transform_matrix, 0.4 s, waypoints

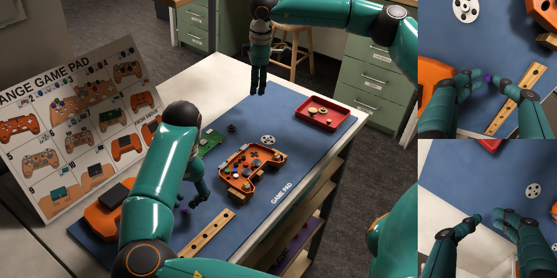R 629 -285 102, 0 0 -100, -61 79 0, 19, tips 0 -19 146, 12 18 147, -12 17 147. L 545 121 41, 1 1 -100, -95 -32 -2, 17, tips 0 18 145, 12 -16 147, -12 -16 147. Base. Camera 147 525 720, 47 -58 -66, -78 -63 0
right matrix: -0.789 -0.614 -0.001 0.629 -0.614 0.789 0.000 -0.285 0.000 0.001 -1.000 0.102; gripper: 0.019; thumb: 0.000 -0.019 0.146; index: 0.012 0.018 0.147; middle: -0.012 0.017 0.147
left matrix: 0.320 -0.947 0.015 0.545 -0.947 -0.320 0.011 0.121 -0.006 -0.018 -1.000 0.041; gripper: 0.017; thumb: 0.000 0.018 0.145; index: 0.012 -0.016 0.147; middle: -0.012 -0.016 0.147
base: 0.000 0.000 0.000

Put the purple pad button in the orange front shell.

right matrix: -0.789 -0.615 -0.001 0.629 -0.615 0.789 0.000 -0.285 0.000 0.001 -1.000 0.102; gripper: 0.020
left matrix: 0.355 -0.935 0.015 0.547 -0.935 -0.355 0.012 0.120 -0.006 -0.018 -1.000 0.033; thumb: 0.000 0.017 0.145; index: 0.012 -0.016 0.146
